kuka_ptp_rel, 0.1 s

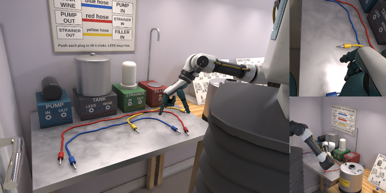R joints -17 45 126 57 -70 2, 316 -271 102, -24 17 -96, 88 46 -14, 72, tips 15 -12 123, 15 106 124, 6 44 74, -10 41 66, -21 39 60. Torso joints 430. Base. Camera 113 426 433, 41 -84 -35, -88 -46 6

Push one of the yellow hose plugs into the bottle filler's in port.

PTP_REL {A1 0.13, A2 -0.34, A3 0.14, A4 -0.30, A5 -0.39, A6 0.05}
GRIP(71.7)
SET_base({forward -5.1, left -10.2, turn_left 1.93})
